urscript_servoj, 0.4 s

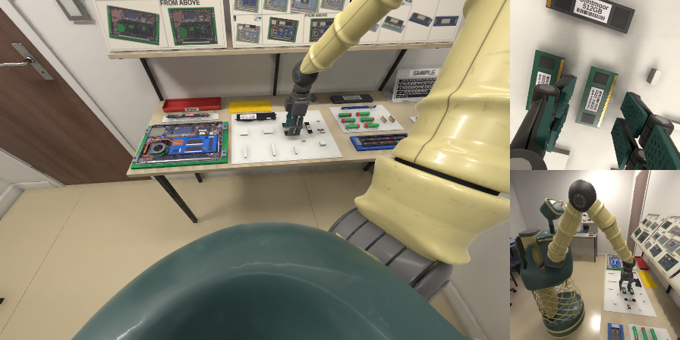R joints 157 30 -12 121 -39 -35 -58, 576 -458 40, 0 0 -100, -92 38 0, 50. Torso joints 505. Base. Head -27 54. Camera 115 -34 541, 53 -27 -81, -45 -89 0
servoj([2.7413, 0.5218, -0.2084, 2.1053, -0.6839, -0.6180, -1.0138])
rq_move(141)
set_torso([0.505])
set_base([0.000, 0.000, 0.0000])
set_head([-0.4708, 0.9382])

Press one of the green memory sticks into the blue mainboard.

servoj([2.7132, 0.5220, -0.2096, 2.1060, -0.6923, -0.5898, -1.0077])
set_base([0.000, 0.000, -0.0003])
